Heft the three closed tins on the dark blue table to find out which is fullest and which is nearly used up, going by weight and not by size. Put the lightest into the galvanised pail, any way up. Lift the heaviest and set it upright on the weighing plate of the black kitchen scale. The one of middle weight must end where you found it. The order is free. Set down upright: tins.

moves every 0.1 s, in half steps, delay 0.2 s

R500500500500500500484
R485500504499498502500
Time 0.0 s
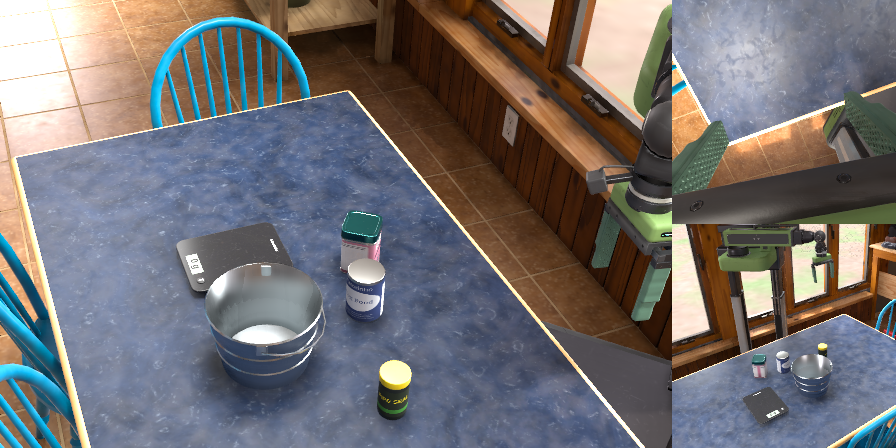C539 R608724483495600492477506597110e622657510

R460498511496498505500
R427496519491494511500
R397494527488492517500
R377490532487490520500
R368488535489490521500
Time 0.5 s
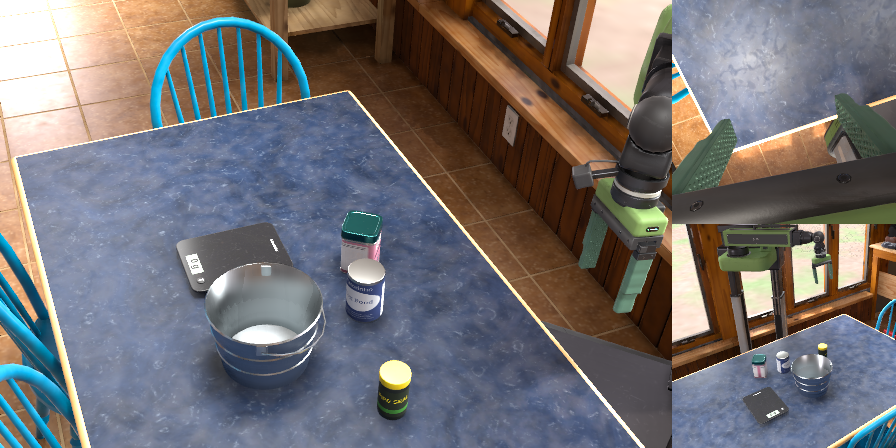C539 R600724484492599489474509596094e619657513

R365486536490490524500
R365484536491490527500
R365482536491490527500
R364480537493492527500
R364478537494492528500
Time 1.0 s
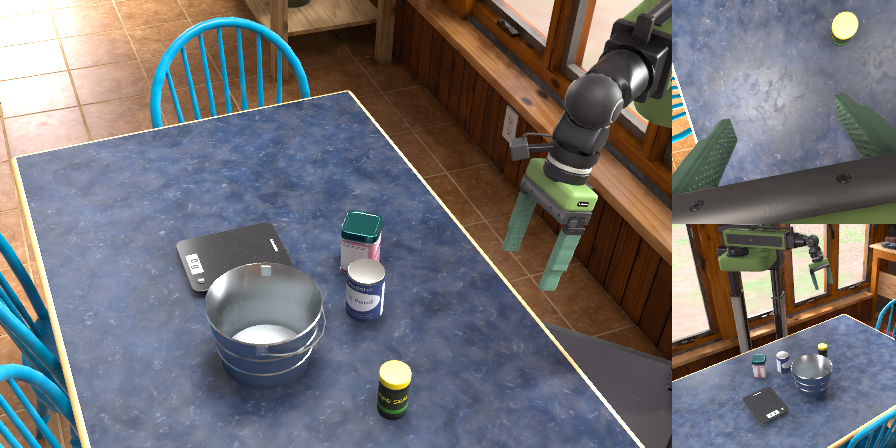C539 R569721492476595479464512593094e601657526

R364476537496492529500
R366474538500492530500
R366472538500492530500
R380472536501492529500
R401476527502494525500
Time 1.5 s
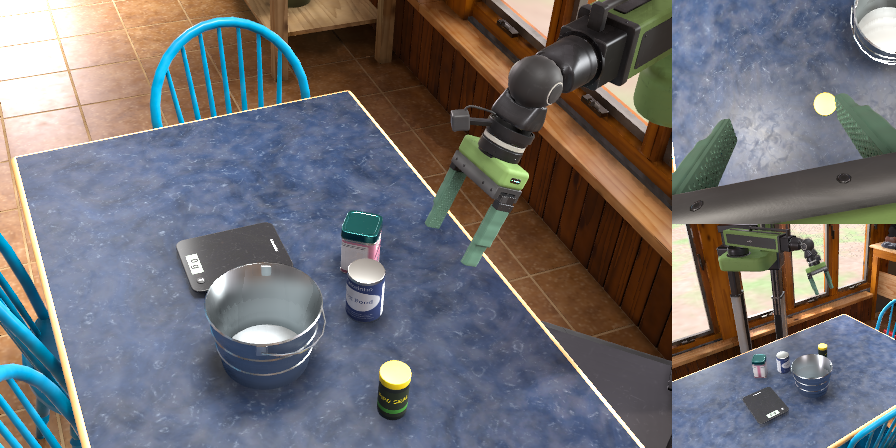C539 R544717499461589475458507590094e589657533

R434482517
R466490509
R488494503500500504500
hold
hold
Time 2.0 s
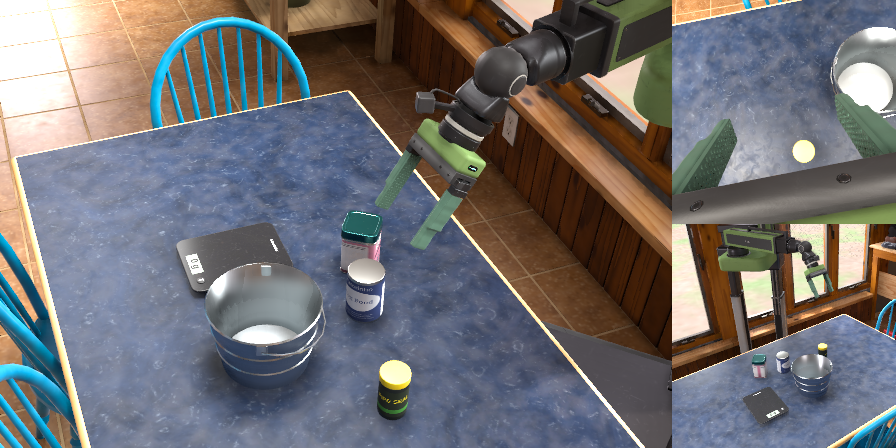C539 R527713504451583474454500589094e580657537

hold
R498500499
R498504499
R500512500e500512500
R500524500e500524500
R500534500e500534500
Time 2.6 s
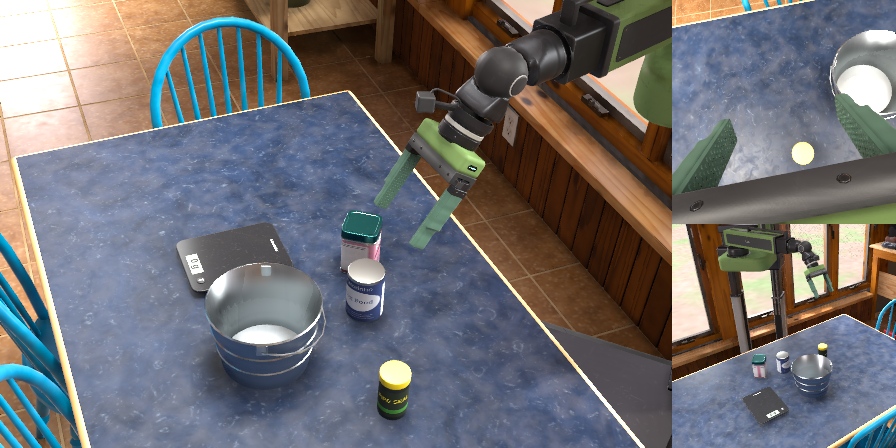C539 R527714504450583474454500589094e580658537

R500544500e500544500
R499554502e498550499
R499562502e494554498
R500570500e491556496
R500570500e491556496
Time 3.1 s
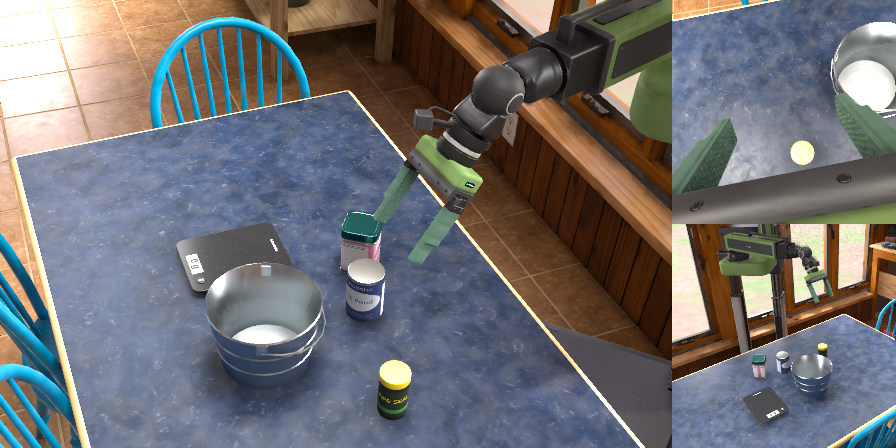C539 R527723504451583474454500589094e580667537

R500566500e496556498
R500566500e496556498
R500564500e498556499
R500564500e498556499
R500564500e500556500
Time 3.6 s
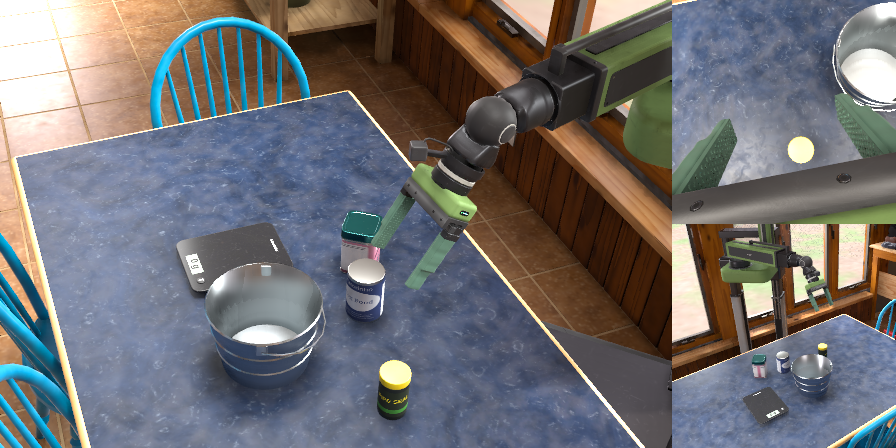C539 R527736504452584475454500589094e579680536

R500564500e498556499
R500564500e498556499
R500564500e498556499
R500564500e498556499
R499564502e498556499
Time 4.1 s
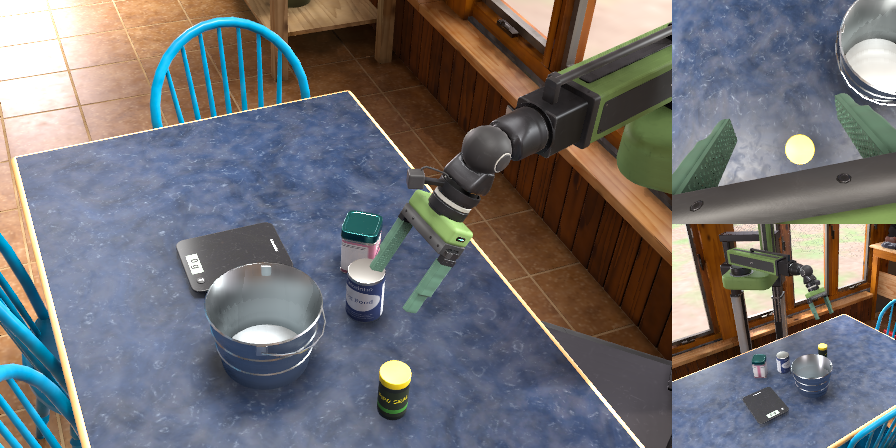C539 R527747504452584475454500589094e579690536

R499564502e498556499
R497566501e496556498
R498566499e496556498
R500564500e498556499
R500564500e500556500
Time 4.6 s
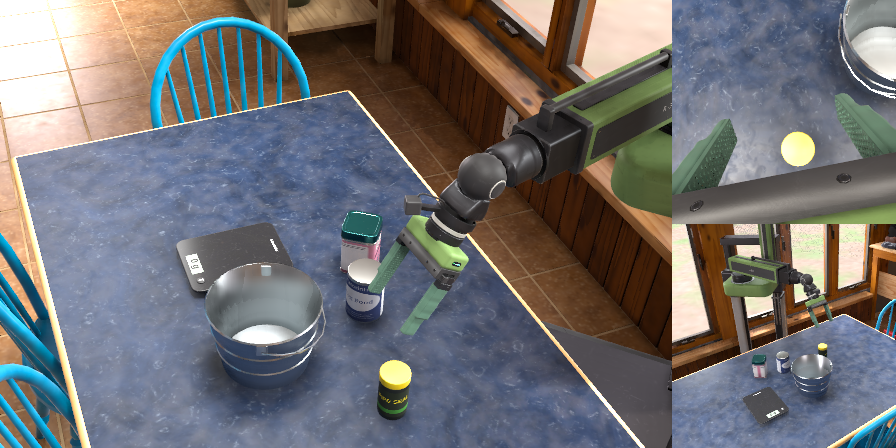C539 R527760504452584475454500589094e579702537

R500562500e500556500
R500564500e498556499
R500564500e498556499
R500564500e498556499
R500564500e498556499
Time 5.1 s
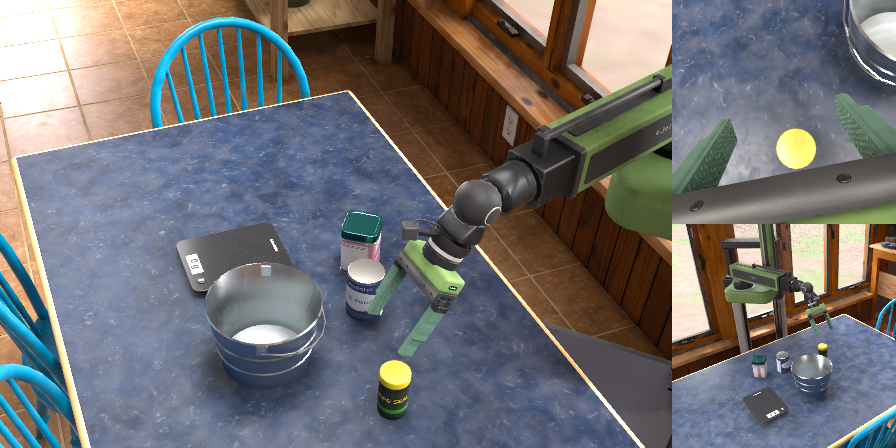C539 R527772504452584475454500589094e579715537

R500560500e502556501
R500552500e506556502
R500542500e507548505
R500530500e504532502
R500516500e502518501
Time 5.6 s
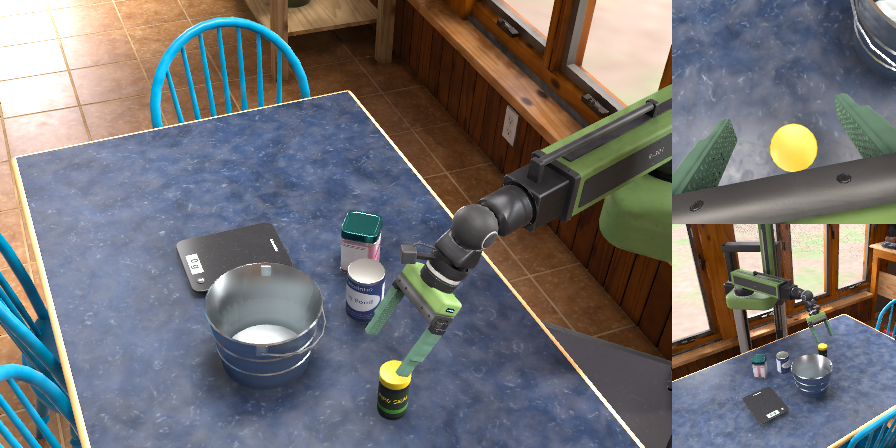C539 R527784504451583474454500589094e579727537

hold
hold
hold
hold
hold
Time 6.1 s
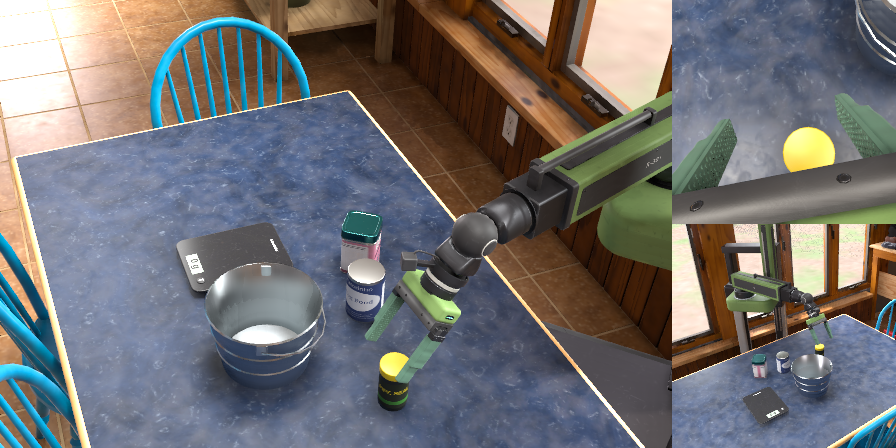C539 R527787504450583474454500589094e580731537

hold
R502500516
R504500530500502500500
R508500551
R510500563500504500500
R508500562500504500500
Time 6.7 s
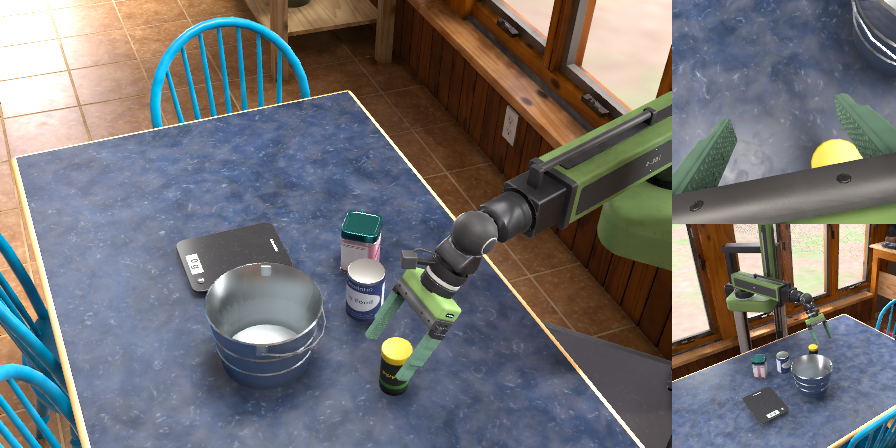C539 R527787506450583474454500589094e580731539

R507500551500504500500
R504502532
hold
hold
hold
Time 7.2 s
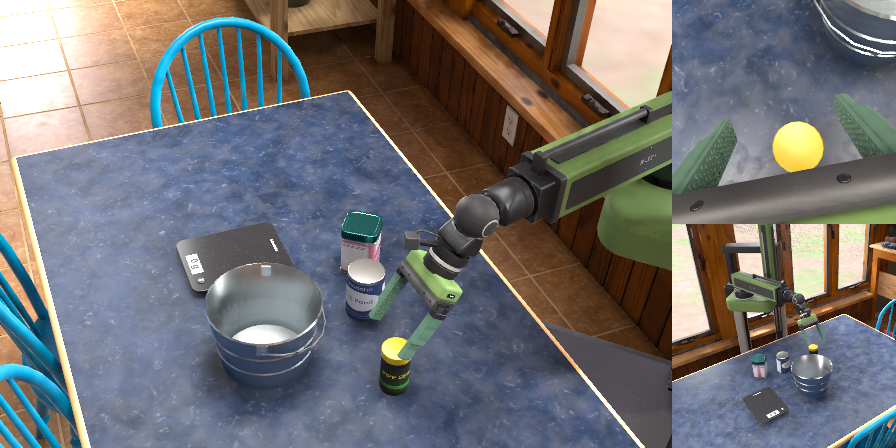C539 R529787517450583475456500590094e583731548

R500500500
hold
R500504500
R500514500e500514500
R500532500e500530500
R500548500e496546498
R500564500e493554495
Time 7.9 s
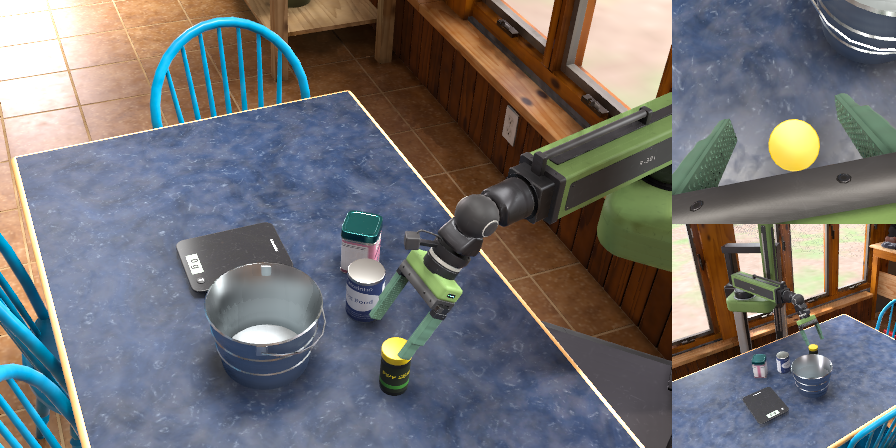C539 R529788518450583475456500590094e583732549

R500572500e490558493
R500570500e492556494
R500566500e494556498
R500564500e498556499
R500564500e498556499
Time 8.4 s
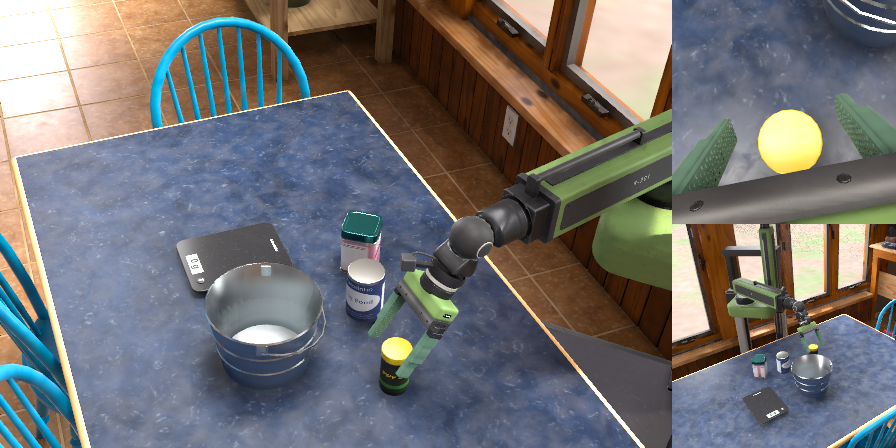C539 R529802518451584476456500590094e583746548

R499562502e500556500
R499552502e506556502
R500534500e506540502
R500516500
hold
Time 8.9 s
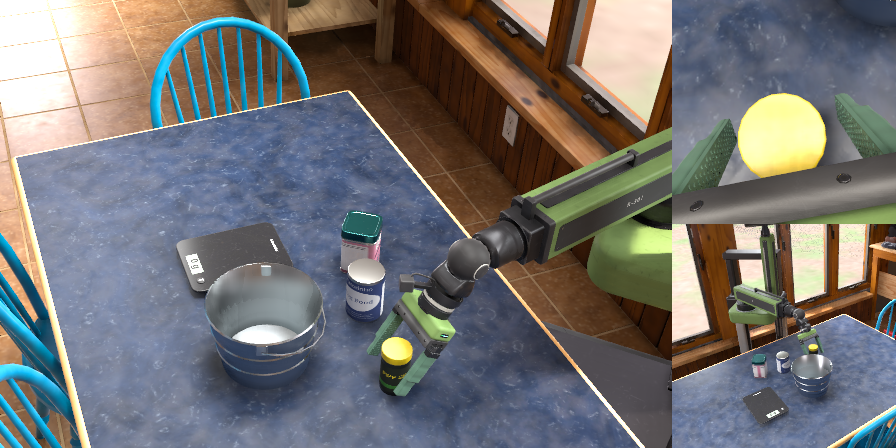C539 R529813518450583476456500590094e583756548

hold
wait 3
R500500500500500500460
R500500500500500500460
R500500500500500500460
R500500500500500500460
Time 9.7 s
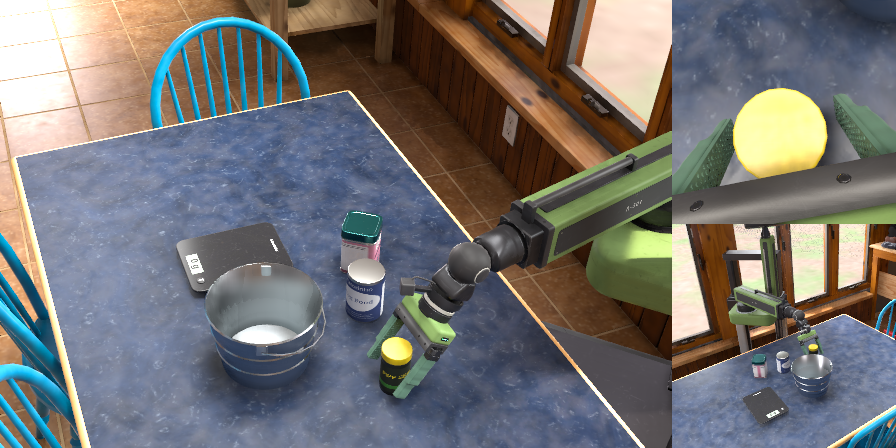C539 R529814518450583475456500590084e583758549

R500500500500500500460
R500500500500500500490
R500500500500500500490
R500500500500500500490
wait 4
R500496500
R500482500e498482499
R500464500e498464499
R500452500e498452499
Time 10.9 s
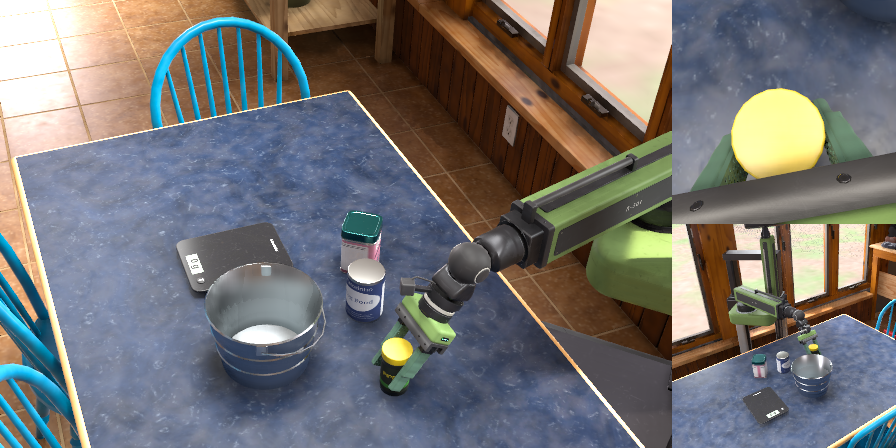C539 R529814518450583475456500590055e583758549

R500452500e498452499
R500466500e498466499
hold
hold
hold
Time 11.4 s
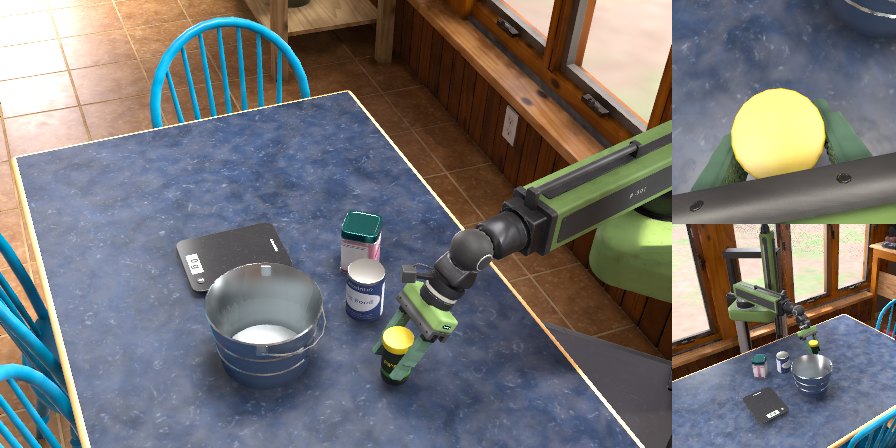C539 R529805518450583475456500590055e583749549

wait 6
R499504502
R499518502e498518499
R500534500e498534499
R500546500e501546498
R500544500e501544498
R500532500e498532499
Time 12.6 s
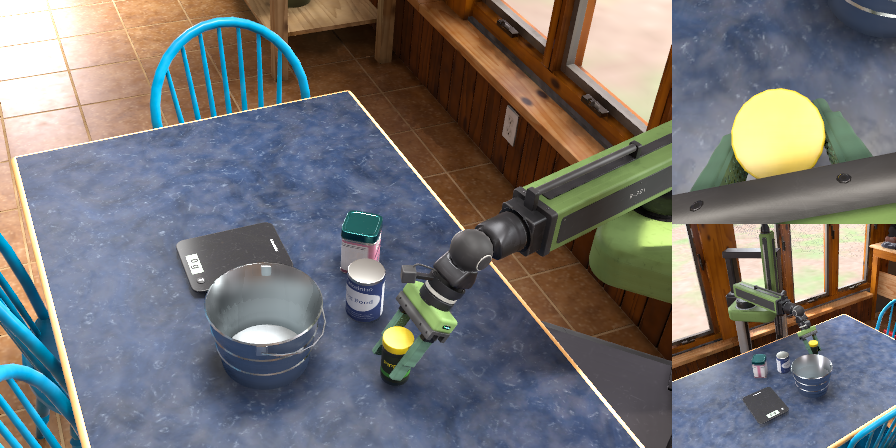C539 R529807518450583475456500590055e583752549

hold
R500504500
hold
hold
hold
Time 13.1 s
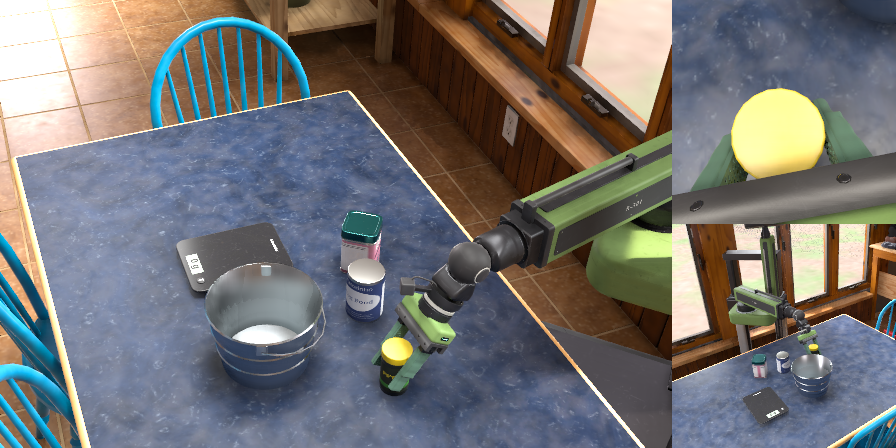C539 R529813518450583475456500590055e583758549

hold
hold
R500500500501500498521
hold
hold
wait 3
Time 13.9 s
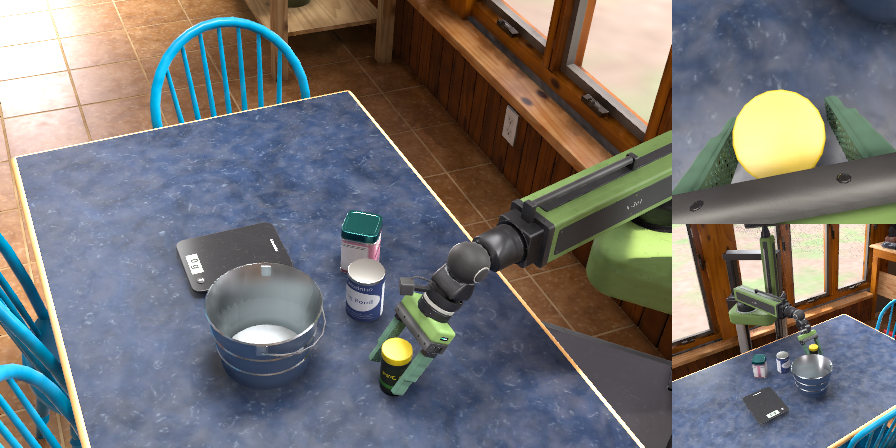C539 R529813518450583476456500590076e583758548

R500496500
R500486500e502488501
R500470500e502472501
R500454500e504456502
R499438502e507446503
R499430502e509444504
R500430500500500500500e509444504
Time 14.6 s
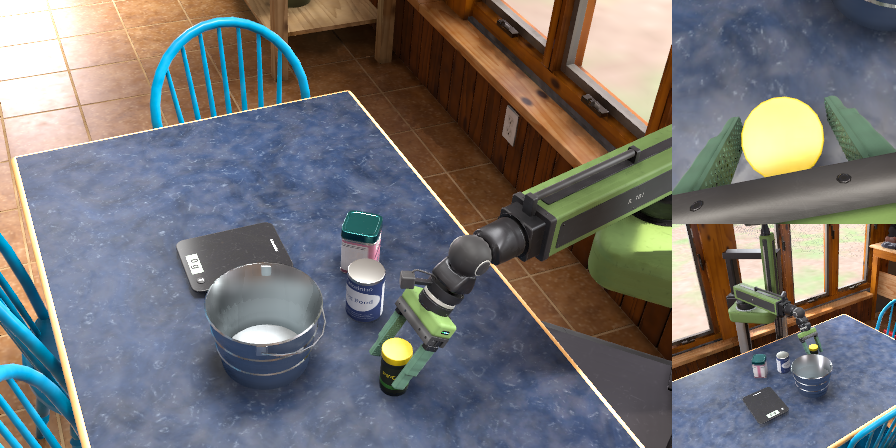C539 R529808518450583476456500590076e583754548

R500432500e506444502
R500434500e504444502
R500434500e502444501
R500436500e500444500
R500438500e500444500
